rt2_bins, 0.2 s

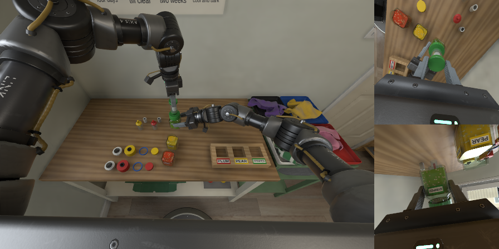R 596 62 117, 17 88 -44, -98 19 -1, 58. L 597 75 256, 0 0 -100, 97 23 0, 39. Base. Camera 126 1 680, 62 1 -79, 2 -100 0

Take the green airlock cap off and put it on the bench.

0 128 128 128 128 128 128 151 128 128 130 128 128 128 186 128 128 128
